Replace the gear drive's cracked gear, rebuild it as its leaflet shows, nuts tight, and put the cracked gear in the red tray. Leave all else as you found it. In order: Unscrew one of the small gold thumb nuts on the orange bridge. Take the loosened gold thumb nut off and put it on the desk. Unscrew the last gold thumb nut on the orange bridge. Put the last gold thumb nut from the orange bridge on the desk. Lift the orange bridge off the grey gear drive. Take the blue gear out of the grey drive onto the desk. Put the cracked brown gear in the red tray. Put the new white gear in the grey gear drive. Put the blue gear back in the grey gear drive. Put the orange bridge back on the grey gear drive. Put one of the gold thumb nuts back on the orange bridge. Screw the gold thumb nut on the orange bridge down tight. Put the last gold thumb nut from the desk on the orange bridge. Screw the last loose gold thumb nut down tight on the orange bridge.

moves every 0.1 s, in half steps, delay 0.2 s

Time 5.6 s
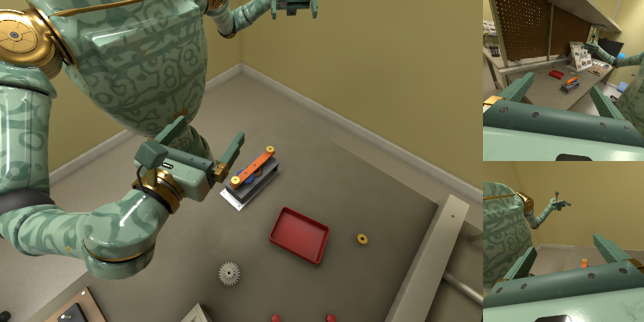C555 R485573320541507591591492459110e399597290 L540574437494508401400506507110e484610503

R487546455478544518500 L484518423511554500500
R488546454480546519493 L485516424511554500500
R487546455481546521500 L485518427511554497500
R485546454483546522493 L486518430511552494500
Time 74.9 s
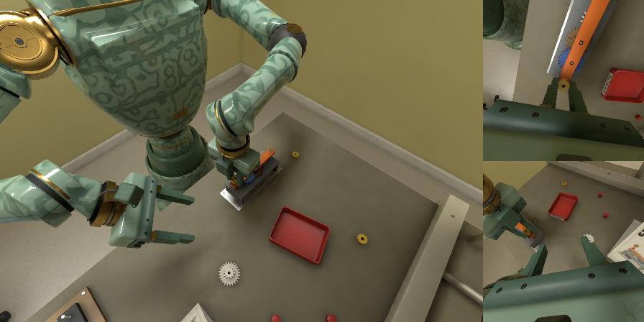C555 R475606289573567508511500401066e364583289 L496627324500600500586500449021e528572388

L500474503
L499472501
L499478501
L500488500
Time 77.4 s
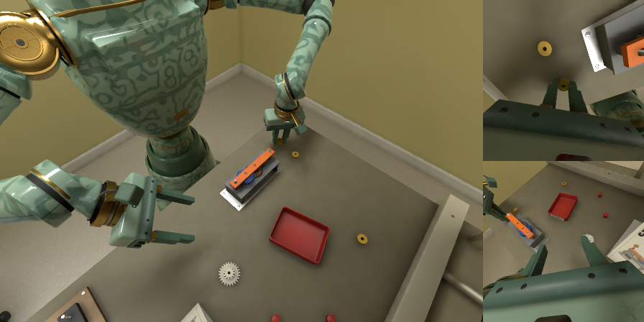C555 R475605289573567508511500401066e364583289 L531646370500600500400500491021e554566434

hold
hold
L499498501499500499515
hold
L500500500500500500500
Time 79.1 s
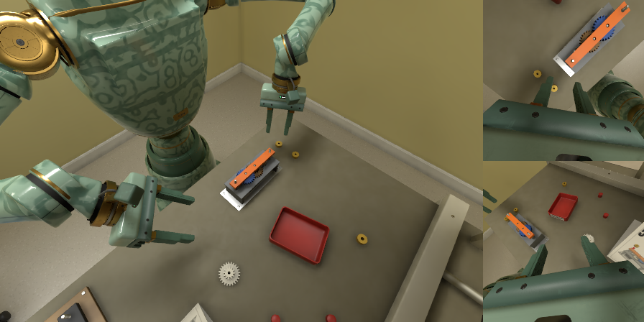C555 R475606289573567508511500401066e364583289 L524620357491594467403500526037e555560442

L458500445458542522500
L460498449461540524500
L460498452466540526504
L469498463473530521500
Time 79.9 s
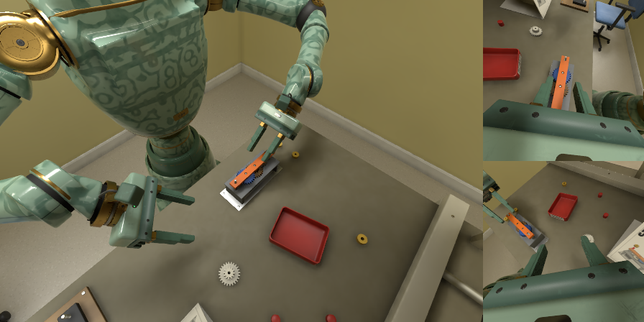C555 R475606289573567508511500401066e364583289 L510620338448565444427501568038e552577440

hold
hold
hold
L503526500
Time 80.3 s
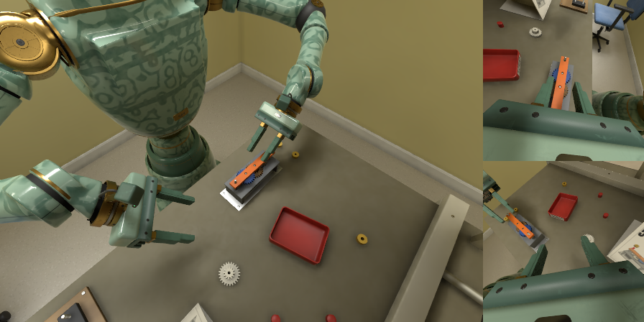C555 R475605289573567508511500401066e364583289 L510620338448564444427500568038e552577440

L506552500
L504554501
L501540501
L499522501
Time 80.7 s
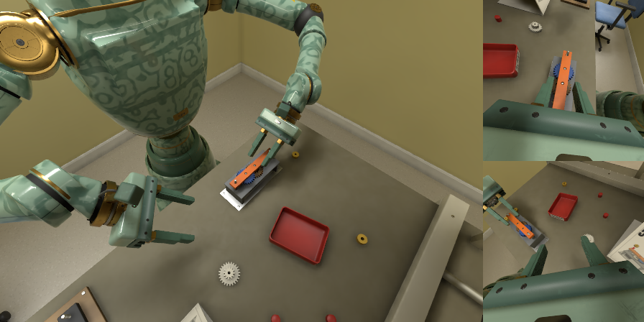C555 R475606289573567508511500401066e364583289 L511627338448564444427500568038e552580440

L499506501
hold
L500498500500500500478
hold
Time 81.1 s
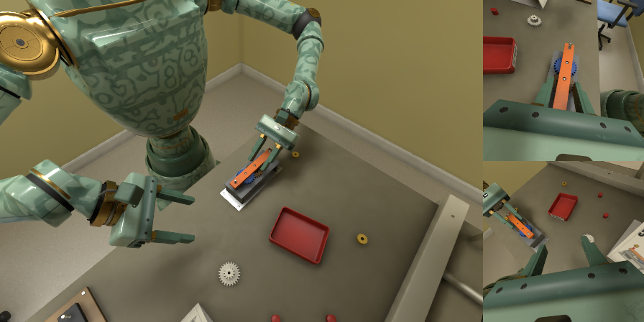C555 R475605289573567508511500401066e364583289 L511631339448564444427500568038e551583440

hold
hold
L499498501500500500493
L499500501500500500504
hold
hold
hold
L500498500
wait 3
L499478501e506482500
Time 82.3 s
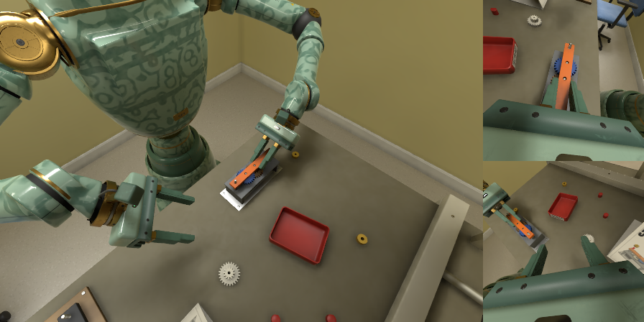C555 R475606289573567508511500401066e364583289 L511631338448564444427500568021e551583440

L502454504
L512436516500498500500
L525436531500494500500
L545454555500490500500
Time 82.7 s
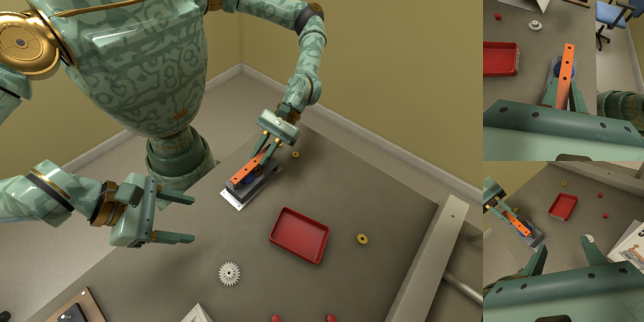C555 R475606289573567508511500401066e364583289 L512623340448564443426500568021e552577441

R503500508 L560476574501486501500
R520506540501494499500 L567488583501484501500
R537514575500490497500 L569492585500486500500
R546516591500488497500 L569494585500486500500
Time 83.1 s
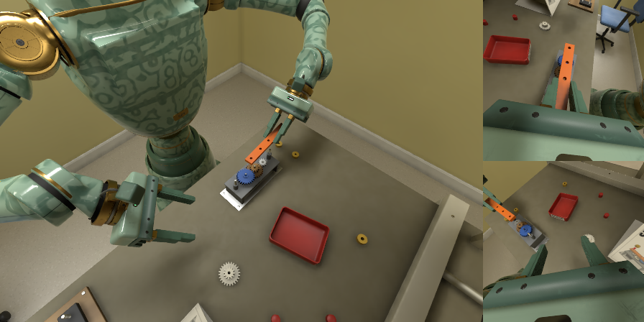C555 R477606293574567510513500401066e366585289 L524616354454564439420500560021e552572459

R547516594500486497500 L567492583500484500500
R547516594500486497500 L567492583501484501500
R546518591501488499500 L564490578500486500500
R552522586501490499500 L540494551500492500500
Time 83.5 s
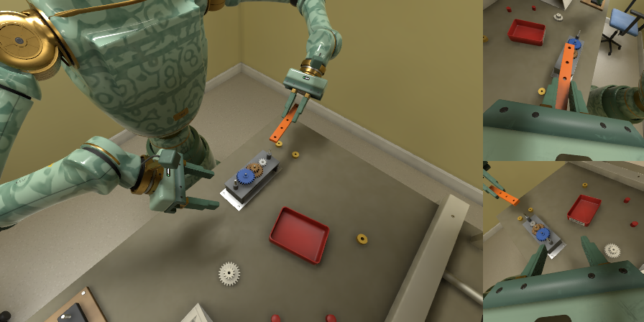C555 R487610312574566517522500403066e378594290 L538615372462564434414500550021e547568478

R559530578500490497500 L515498519
R568540559
R568546541501496499500
R545532522
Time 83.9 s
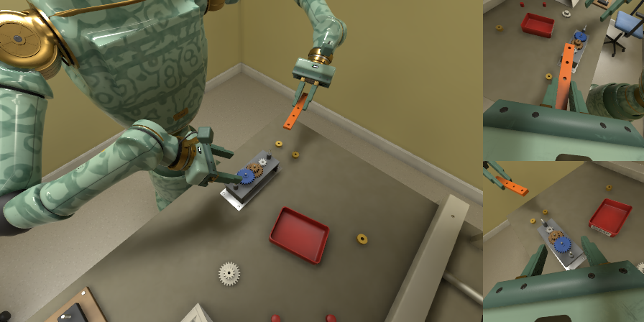C555 R499617328573565521529500404066e395604293 L544614378464565433412500547021e544566484

hold
hold
hold
hold
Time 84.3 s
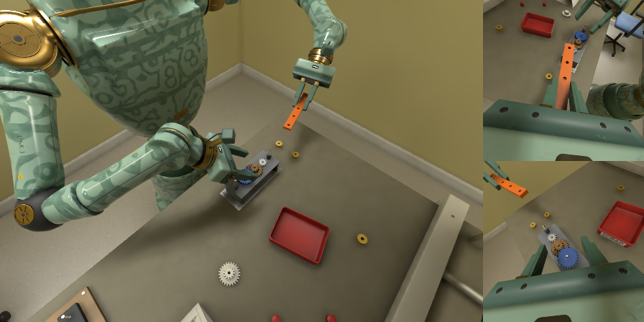C555 R505621331573564523529500404066e400607296 L543614378464565433412500547021e544566484

hold
R493528499500504500500
R489556498499506499500
R490562499
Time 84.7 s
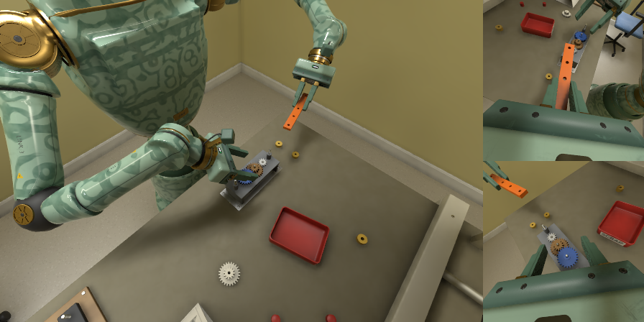C555 R505623331573564522528500404066e399608297 L544614378464564433412500547021e544566484

R494548500500502500500
R497528500
hold
hold
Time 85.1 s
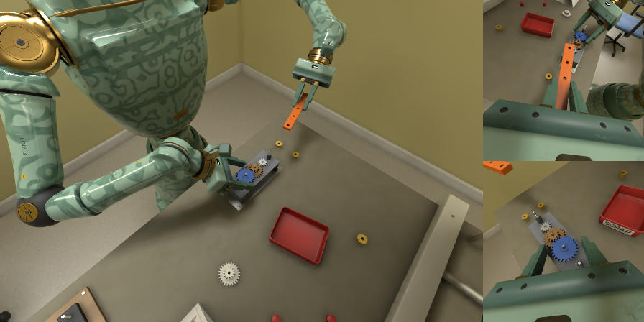C555 R504633330574564520527500404066e395611300 L543614378464565433412500547021e544566484

R500498500500500500477
hold
hold
hold
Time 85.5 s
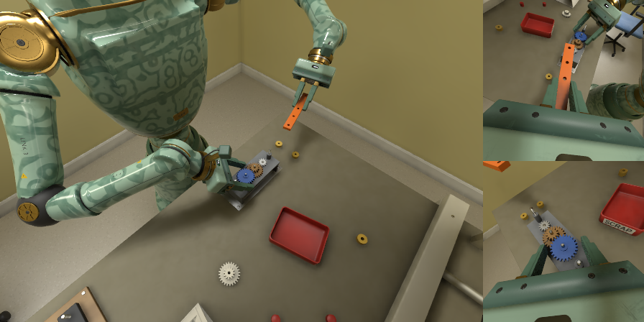C555 R504633330574564520527500404051e395612300 L543614378464565433412500547021e544566484

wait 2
R499476501500500500490
R497452500
R490432491500502500500
R476426478500506500500
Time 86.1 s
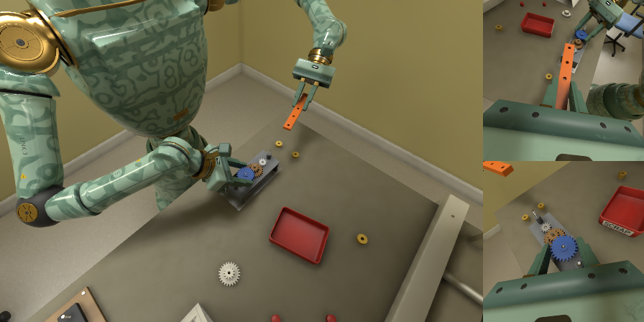C555 R504629330574564520526500404050e396610299 L543614378464564433412500547021e544566484

R447450454500514500500
R425486434500522500500
R413506423500524500500
R413516423500524500500
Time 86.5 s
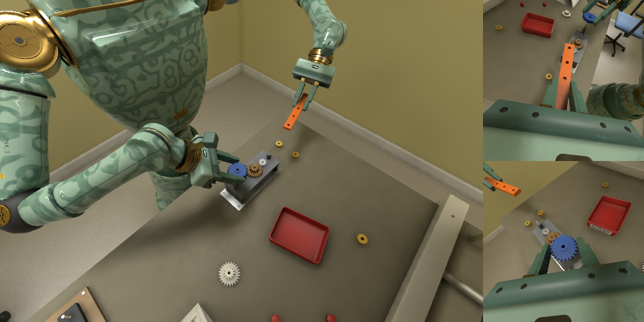C555 R494619321576564513517500401050e386604294 L543614378464564433412500547021e544566484

R425544434500522500500
R442572447500518500500
R466596469
R487604488
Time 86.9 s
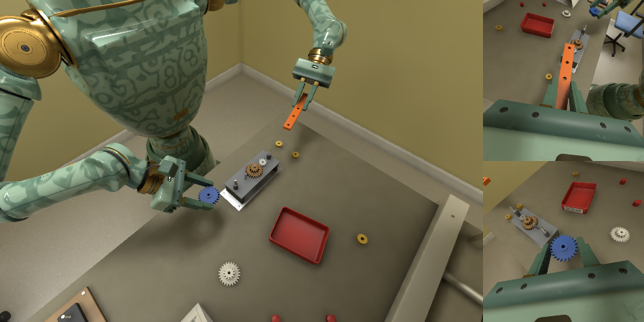C555 R480625309577564502503500400050e369599295 L543614378464564433412500547021e544566484

R497582500
R499548501
R499520501
R499506501
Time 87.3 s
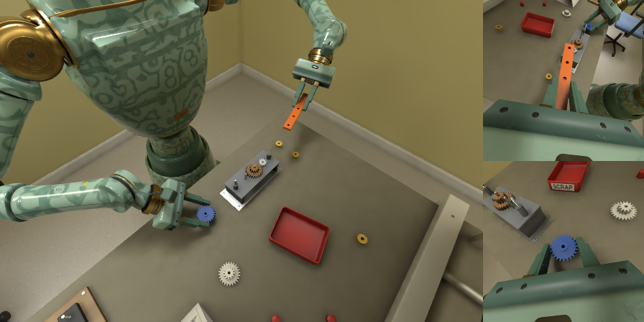C555 R477644306577564500500500400050e363604302 L543614378464565433412500547021e544566484

hold
hold
R500500500500500500516
hold
hold
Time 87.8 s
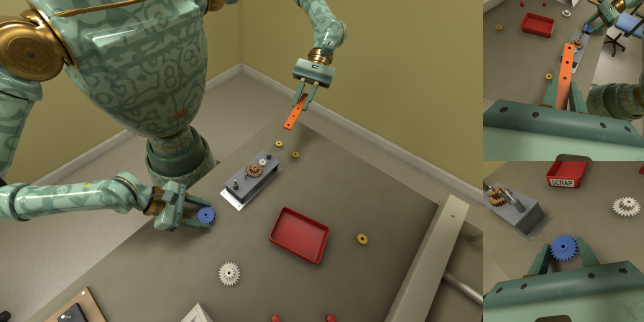C555 R477645306577564500500500400059e363604303 L543614378464565433412500547021e544566484

hold
R499472501
R500422500
R507390507
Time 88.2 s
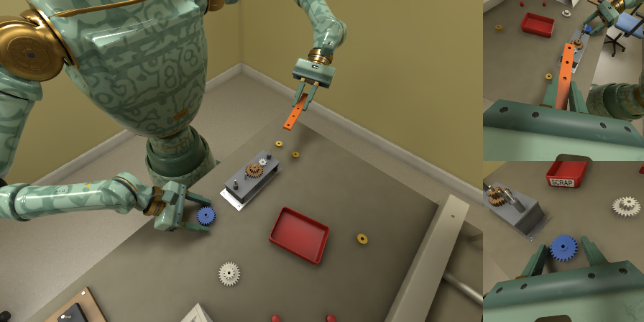C555 R477643306577564500500500400066e362604302 L543614378464565433412500547021e544566484

R522388520500496500503
R547414543500488500491
R572454566500482500500
R587486580500480500487
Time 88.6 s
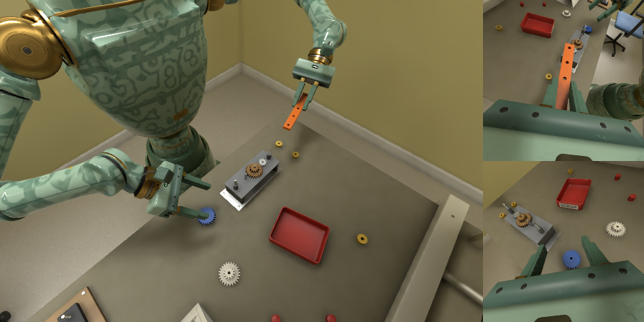C555 R482622311577564503504500400063e370600296 L543614378464565433412500547021e544566484

R592500587500478500500
R592504587500478500494
R592506587500480500500
R568504568500484500500
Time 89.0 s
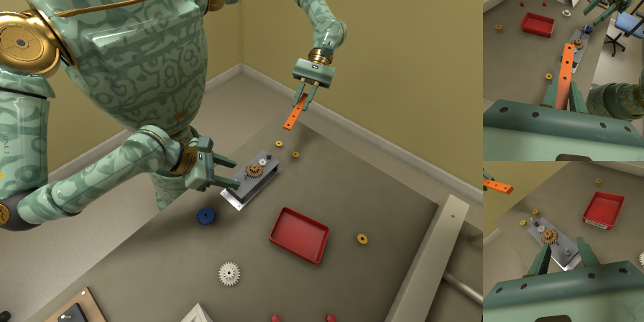C555 R498621326575564513517500402044e389607296 L543614378464565433412500547021e544566484

R533502535
R506500508
hold
hold
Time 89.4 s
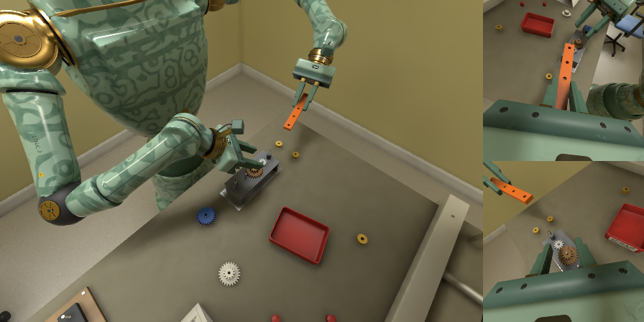C555 R510622337574564520526500404044e407610300 L543614378464564433412500547021e544566484

hold
hold
hold
R500526500500498500500
R500550500
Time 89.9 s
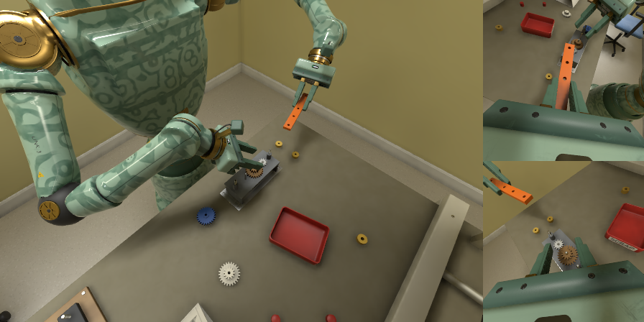C555 R510622337574564520526500403044e406610300 L543614378464565433412500547021e544566484

R499552501
R499540501
R499522501
R500508500
